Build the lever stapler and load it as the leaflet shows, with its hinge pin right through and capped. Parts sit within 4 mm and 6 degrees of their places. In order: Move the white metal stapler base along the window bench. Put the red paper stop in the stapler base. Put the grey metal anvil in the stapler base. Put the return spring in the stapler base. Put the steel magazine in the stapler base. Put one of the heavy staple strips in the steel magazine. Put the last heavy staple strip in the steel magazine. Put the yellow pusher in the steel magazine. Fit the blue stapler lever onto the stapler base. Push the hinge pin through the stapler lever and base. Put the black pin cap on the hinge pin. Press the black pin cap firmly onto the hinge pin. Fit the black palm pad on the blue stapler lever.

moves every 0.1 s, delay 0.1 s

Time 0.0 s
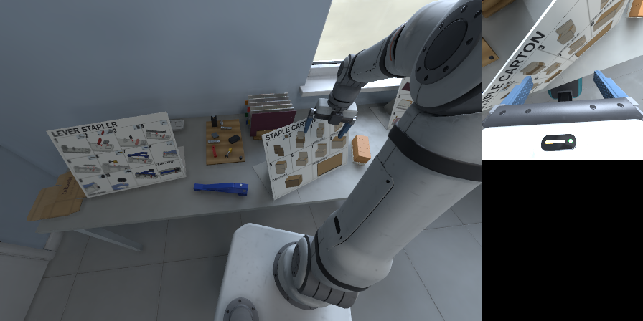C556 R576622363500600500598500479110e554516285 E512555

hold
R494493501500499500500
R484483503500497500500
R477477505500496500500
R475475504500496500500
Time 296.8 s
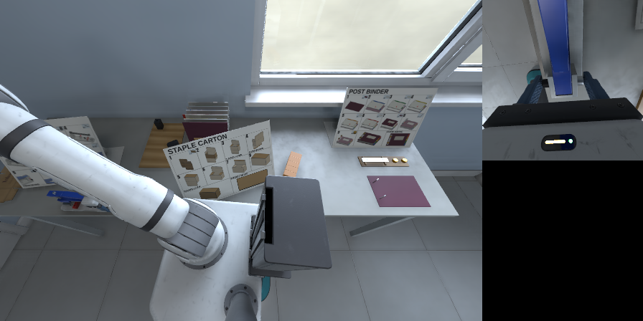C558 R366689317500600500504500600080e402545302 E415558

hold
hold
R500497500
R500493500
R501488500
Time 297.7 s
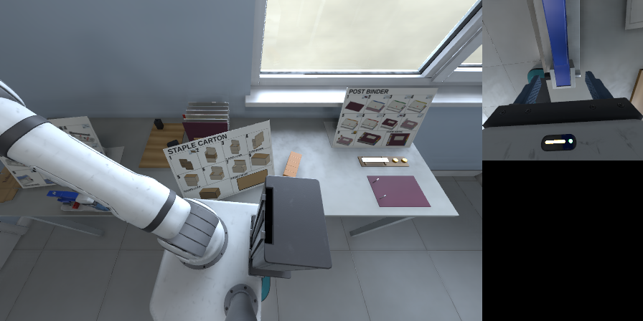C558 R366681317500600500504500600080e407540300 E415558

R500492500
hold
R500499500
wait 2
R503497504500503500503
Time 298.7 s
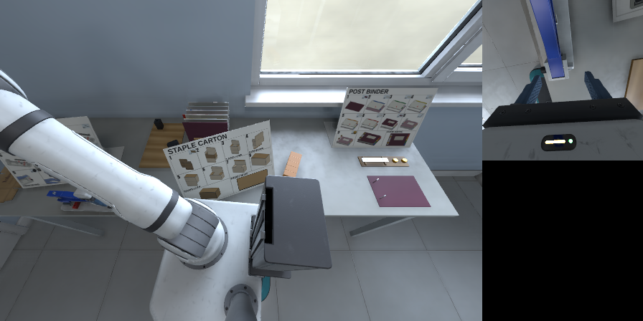C558 R369675322500600500515500599074e412536302 E415558

R510493522501519501500
R509496520501519501500
R508498518501518501500
R507498518501518501500
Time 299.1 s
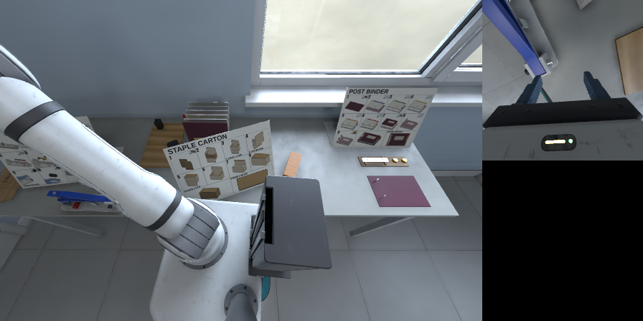C558 R374673331498600502544499590074e416534306 E415558

R507498520501518501497
R508498521501518501507
R508499520501518501505
R507499519502519501500
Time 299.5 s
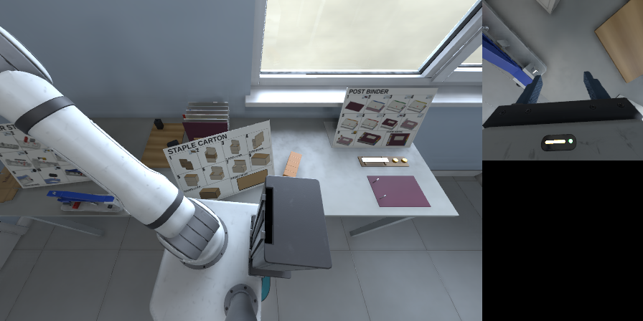C558 R377672339498600503565499576074e419534310 E415558

R507499518502519501500
R508498519501518501500
R508498519501518501500
R508498519501518501500
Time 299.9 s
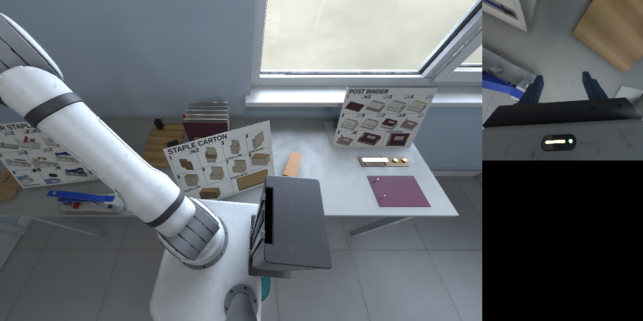C558 R380671347497600506583499556069e421534313 E415558

R508498518501518501497
R509498519501518501500
R509499520502518500500
R510501520502518500500
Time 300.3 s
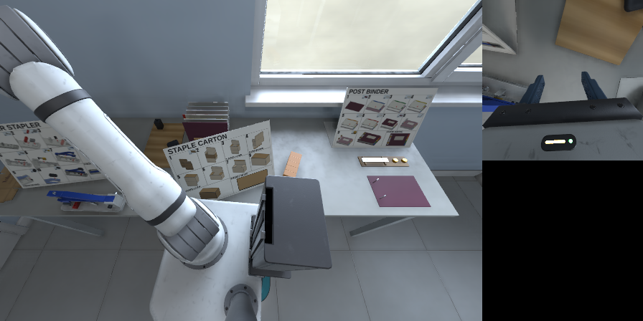C558 R384671355498600508595500531066e423535317 E415558

R511503520502518500497
R512504521502518499507
R512505522503518499500
R512505521503518499500
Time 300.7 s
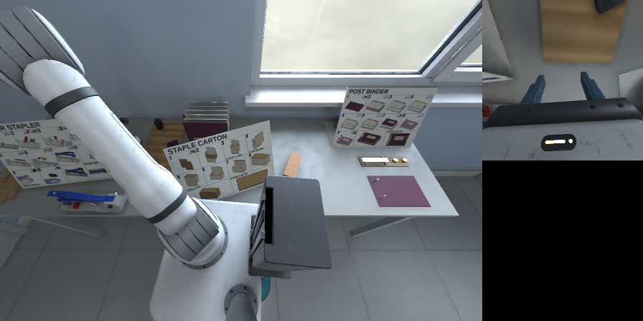C558 R388672364501599511600499504063e424537321 E415558

R513505519502519499500
R514505519502519499500
R513504519503518499496
R512504520503518499500
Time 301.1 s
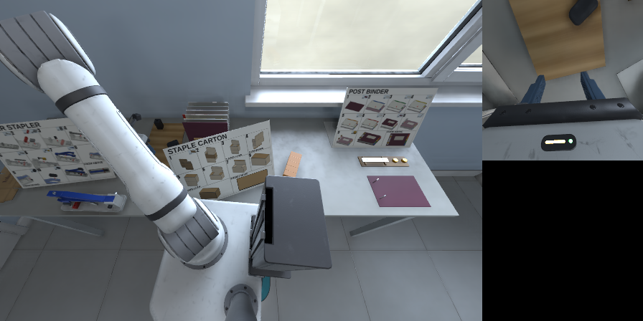C558 R394674373506599513597498476063e425540326 E415558

R512504520503518499497
R512504520502518499500
R512504520502518499500
R513505520502518499500
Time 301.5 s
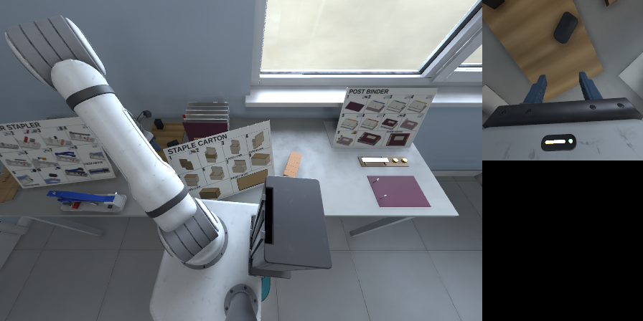C558 R399676381511598514587498451058e426543331 E415558

R513505520503518499500
R513506520503518499500
R513506520502518499496
R511507518502517499500
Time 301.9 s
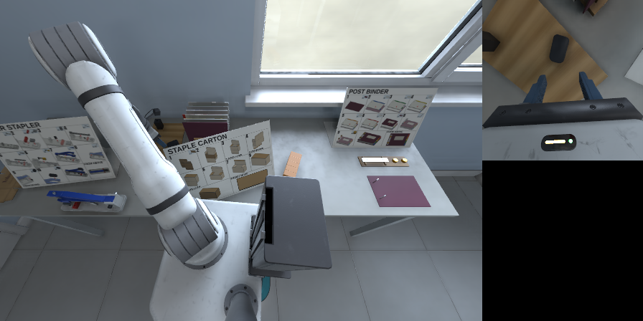C558 R405679391517598514568499426058e427548337 E415558

R510507516502516499500
R508510512502512499500
R508513510502509499500
R507515508501506499500
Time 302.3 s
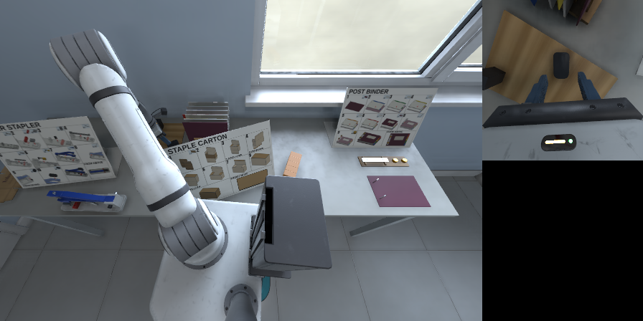C558 R409684397521597512552500415054e428553342 E415558

R506515507501505499500
R505512505501503499503
R503507503
R502503501500501500500
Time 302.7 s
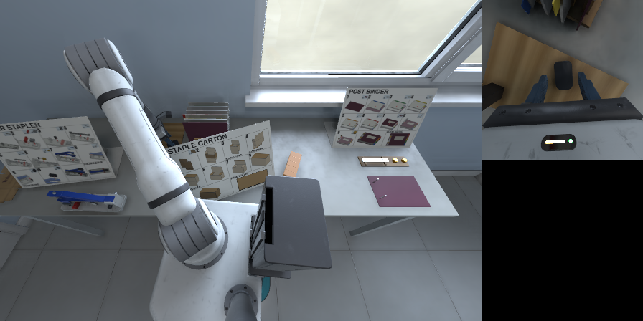C558 R411688399523597512548500412057e427557345 E415558

R501501500500501500496
hold
hold
hold
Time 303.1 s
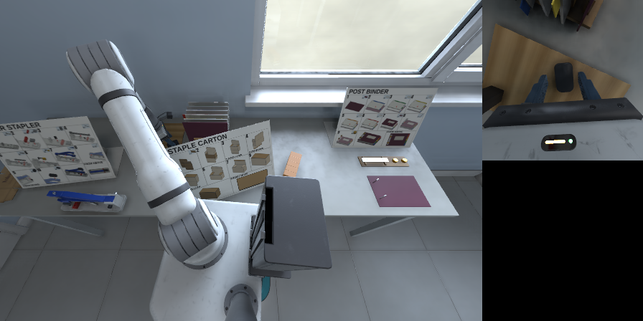C558 R412689399523597512547500412053e427557345 E415558

hold
R501502500
R501504500500499500500
R501507499
R500509499
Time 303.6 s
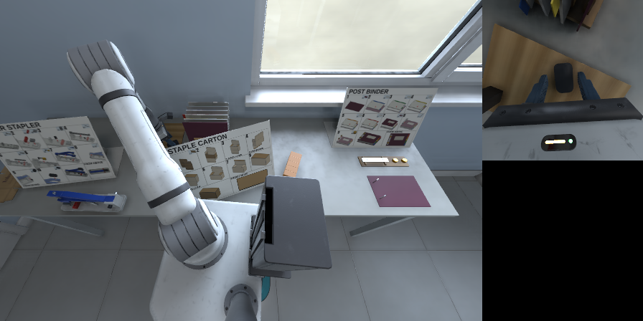C558 R412691399523597512548500412053e427558346 E415558

R500509499
R500508500500499500500
R501506500
R501504500
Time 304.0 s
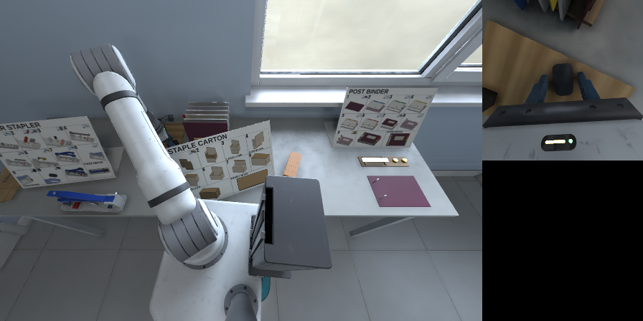C558 R412694399523597512549500413053e426561347 E415558

R501502500
R501501500
R500501500
hold
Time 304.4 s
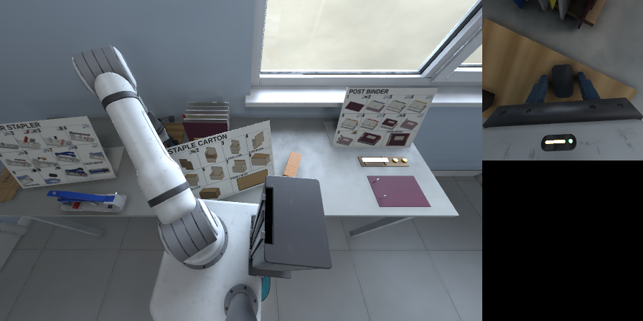C558 R412695399523597512549500413053e426561347 E415558

hold
hold
R500500499500500500460
R500500499500500500460
R500499500500500500460
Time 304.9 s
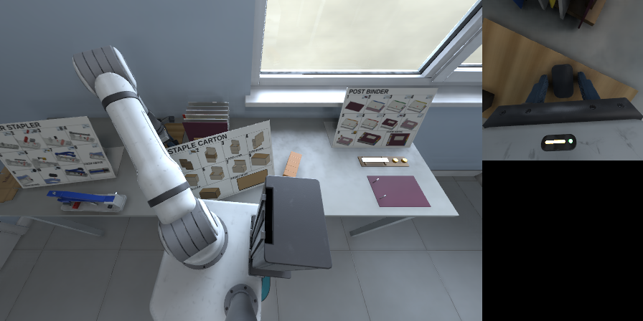C558 R412695398523597512549500413040e426561347 E415558

R501499500500500500460
hold
R500500500
hold
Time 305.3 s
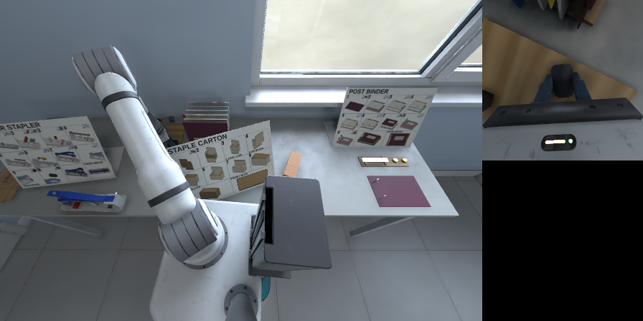C558 R412695399523597512549500413034e426561347 E415558

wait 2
R501498500
R501495501
R499489500
R496483497
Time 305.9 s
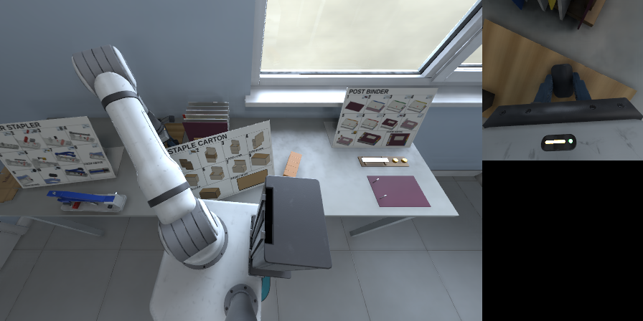C558 R412693399523597512549500413034e427559346 E415558

R492477491
R489473486500501500500
R485476478500503500500
R482482471500504500500
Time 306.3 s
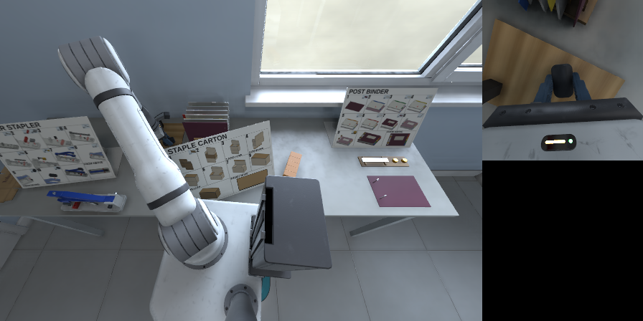C558 R408683393523597512547500412034e426551339 E415558

R479487465499505500500
R479489462499506500500
R481489461500506500500
R482488460500506500500
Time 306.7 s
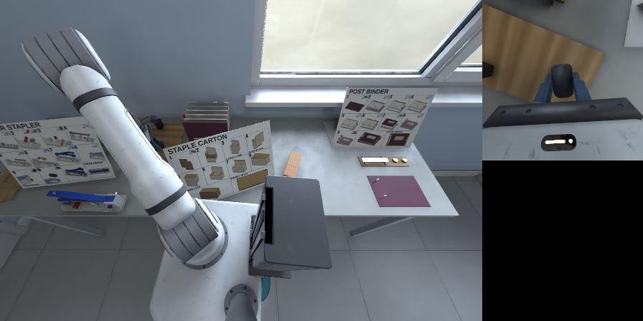C558 R400678379524597511540500409034e421545330 E415558

R482487459499506500500
R481487460499506500500
R479487462500505500500
R479488463500505500500
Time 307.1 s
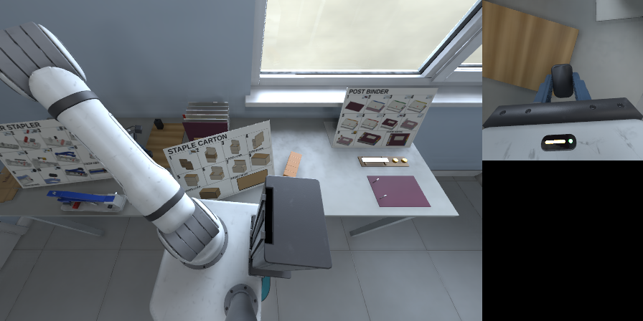C558 R392672362525597509532500405034e418540319 E415558

R480488464499506501500
R481488464499506501500
R478489466500506500500
R474490469500507500500
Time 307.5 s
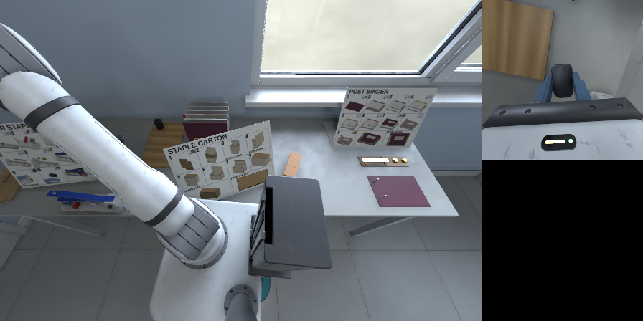C558 R383667346524597507524500403034e415537309 E415558

R469491473499507500500
R466492476499507500500
R463494477500507500500
R462495477500507500500
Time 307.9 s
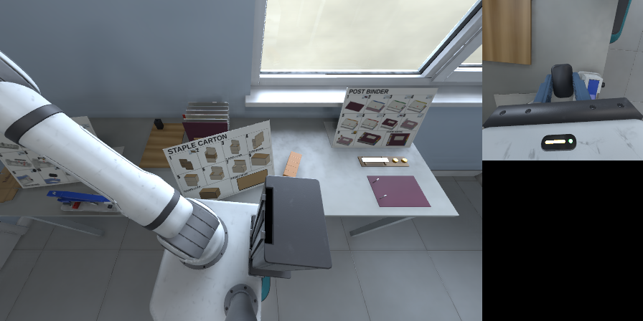C558 R367663333526597503513500401034e409539303 E415558

R463495477499507500500
R465495478499507500500
R467495481500506501500
R470496485500504501500
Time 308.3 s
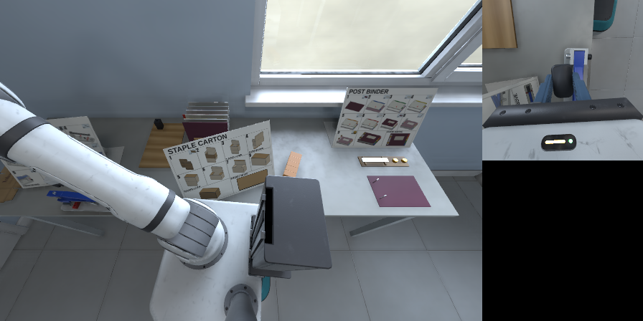C558 R351661324526597501503500400034e402544299 E415558

R475497490500503500500
R479499494
R480500496500501500500
R481500496500501500500
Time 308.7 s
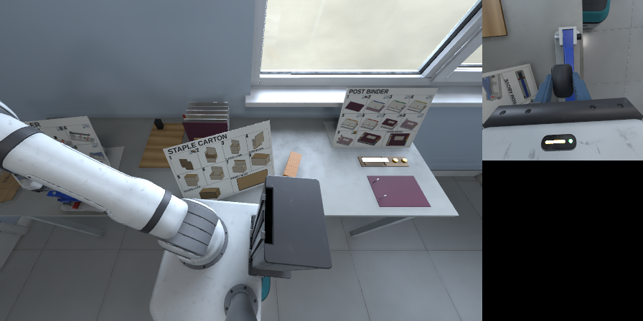C558 R342661321526597500500500400034e397549298 E415558

R480501495500501500500
R480501496500501500500
R482501497500501500500
R483501498500501500500
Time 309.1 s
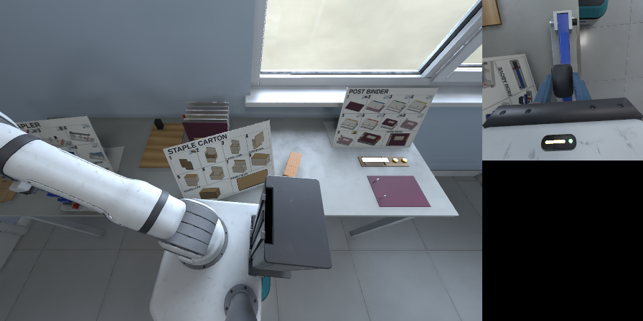C558 R334661319526596499498500400034e393554297 E415558

R488501498500501500500
R492500499
R497500499
hold
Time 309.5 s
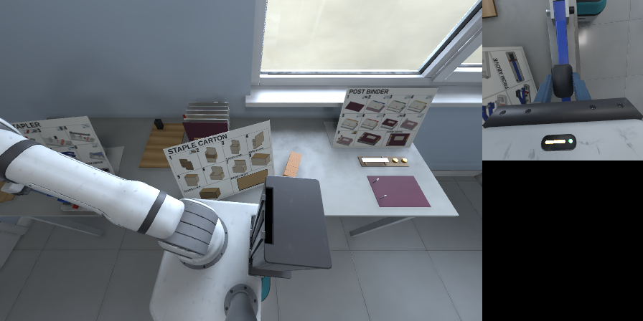C558 R329661319526596499497500400034e390557297 E415558

hold
R500499500
hold
R498500500
R495501500
R491502500
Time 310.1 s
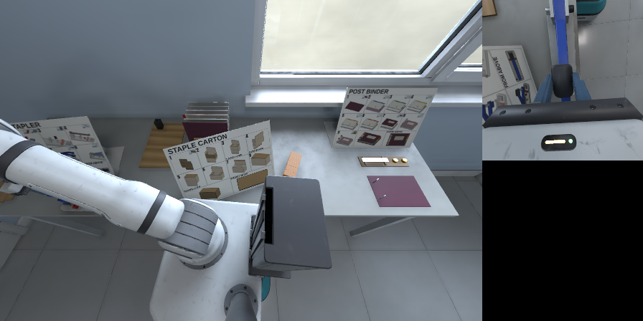C558 R328661318526596499497500400034e390558297 E415558

R488503500
R487503500
R487503500
R489503500
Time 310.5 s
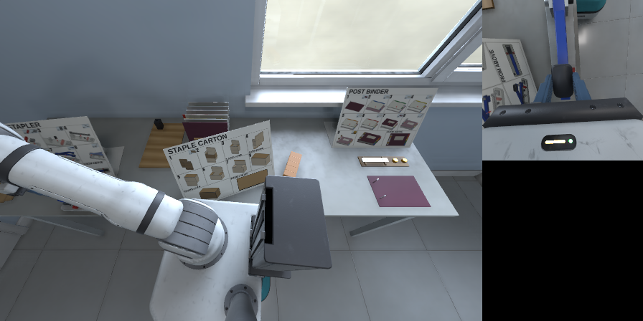C558 R323663318526596499497500400034e386564297 E415558

R490504501
R493504501
R495504500
R498503500
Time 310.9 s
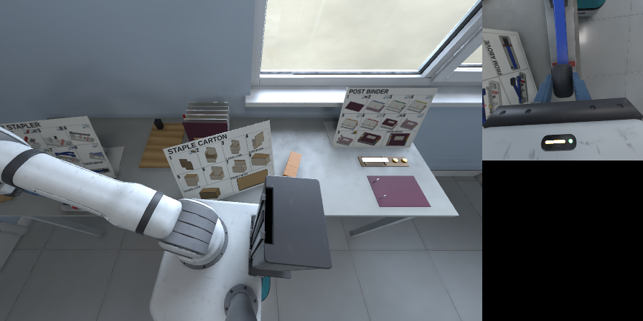C558 R319665319526596499497500400034e384568297 E415558

R499503500
hold
hold
hold
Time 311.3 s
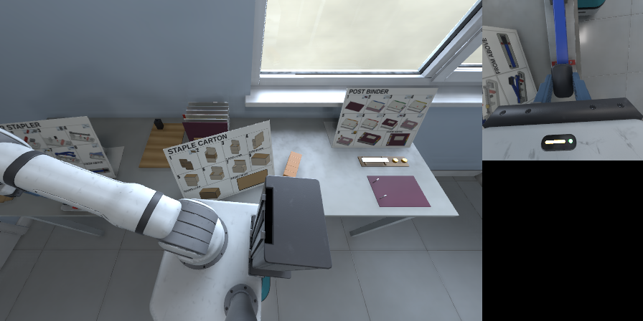C558 R319666319526596499497500400034e384569297 E415558

hold
R500500500
hold
R500501499
hold
R500501500
hold
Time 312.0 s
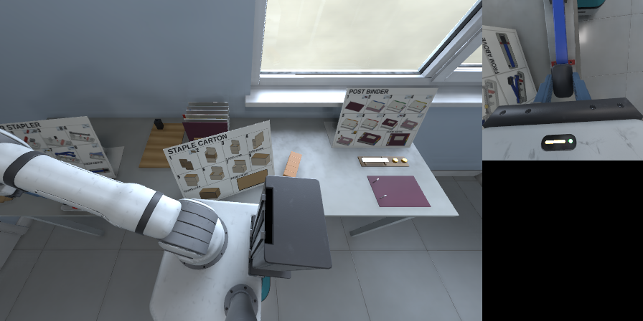C558 R318666318526596499497500400034e384569297 E415558

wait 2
R501499499
hold
R501499499
R501500499
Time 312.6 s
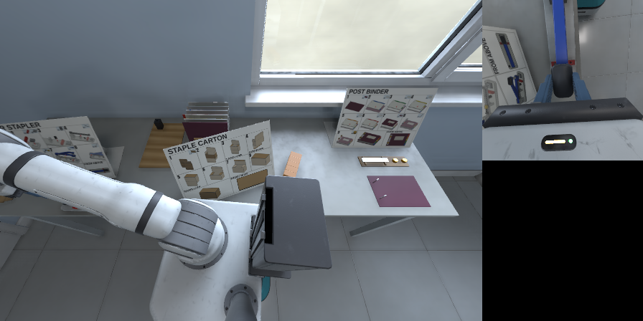C558 R319666318526596499497500400034e384569297 E415558

hold
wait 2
R501500499
R501501499
R500502500
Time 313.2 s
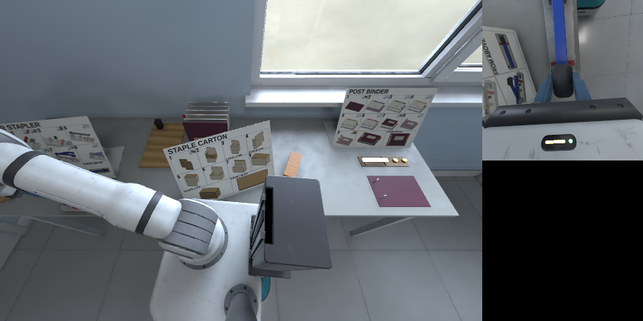C558 R319666318526596499497500400034e384568297 E415558

R500502500
hold
R501502499
R501503500
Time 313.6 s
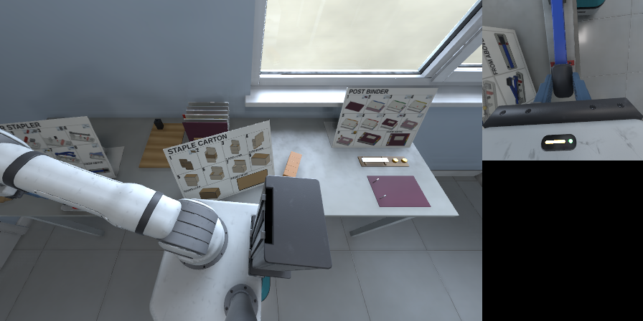C558 R319667318526597499497500400034e384568297 E415558

R501503500
R501504500
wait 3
R500503500
hold
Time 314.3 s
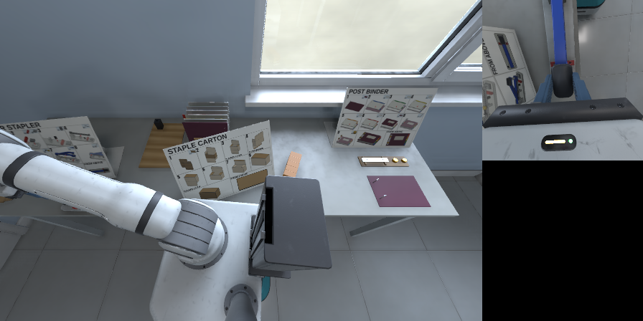C558 R319667318526597499497500400034e384569297 E415558

R500502500
R500502501
hold
R499502502
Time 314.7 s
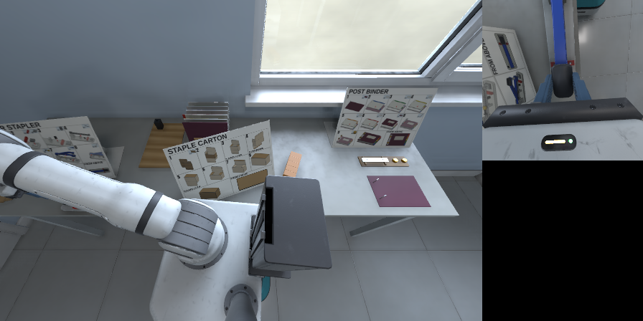C558 R319667318526596499497500400034e384569297 E415558

hold
hold
hold
hold
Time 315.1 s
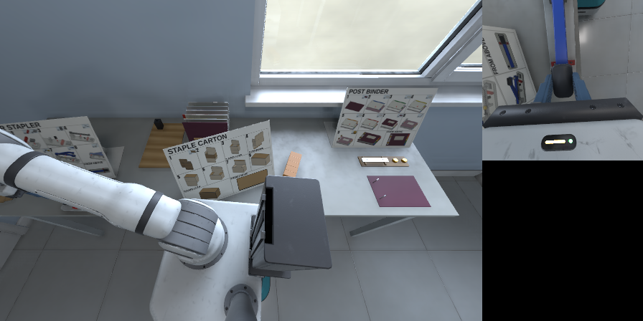C558 R319667318526596499497500400034e384569297 E415558

R500499501
R500498501
R500497500
hold
hold
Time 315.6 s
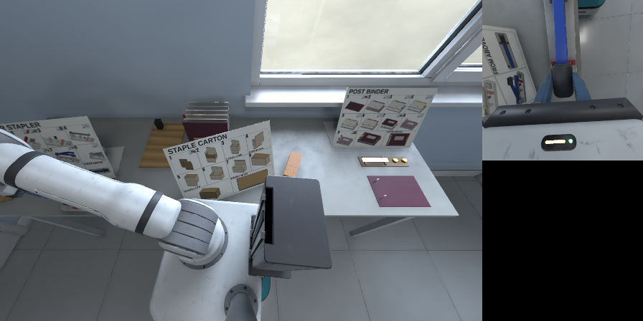C558 R319667318526596499497500400034e384569297 E415558

hold
R501500501
hold
R500501500
hold
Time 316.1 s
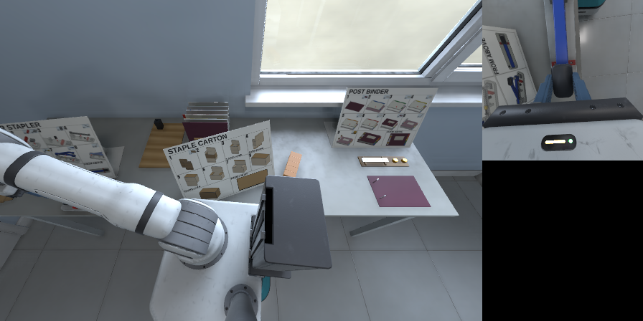C558 R319667319526596499497500400034e384569297 E415558

R500501499
R501501500
hold
R500500500
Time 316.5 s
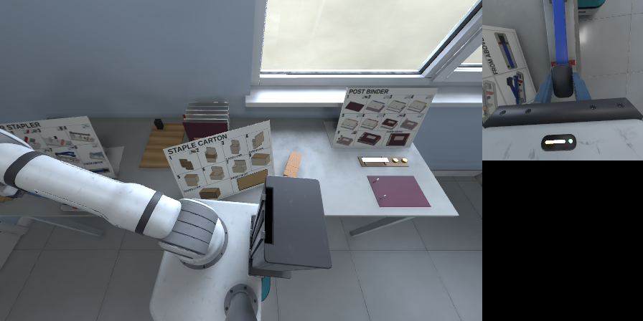C558 R319667318526596499497500400034e384569297 E415558

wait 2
R500500499
R500501499
hold
R501501500
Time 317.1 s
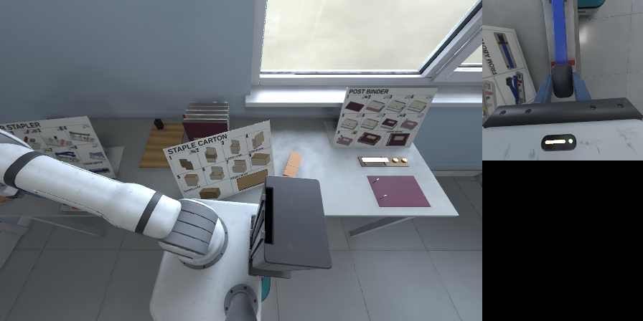C558 R319668318526596499497500400034e383569297 E415558

hold
hold
R501501500
R501502500
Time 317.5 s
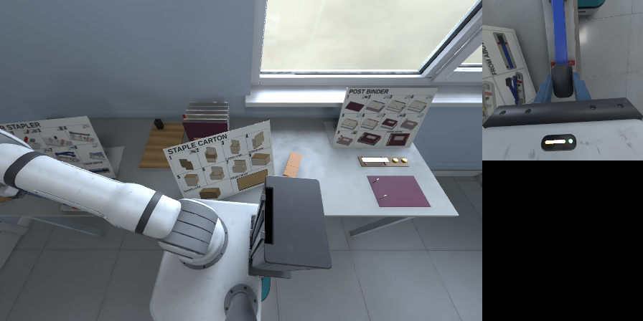C558 R319668318526597499497500400034e384569297 E415558

R500501500
R500501499
R500502499
hold
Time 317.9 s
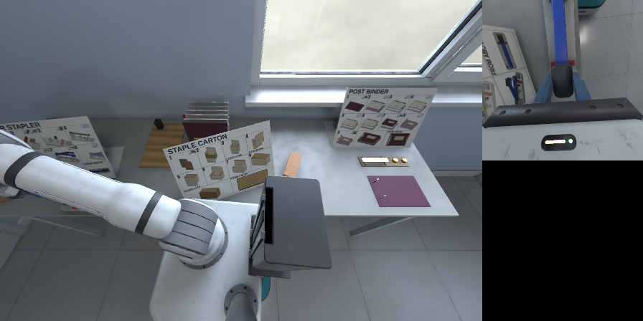C558 R319668318526596499497500400034e383570297 E415558

R500503499
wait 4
R500504500
hold
R501504500
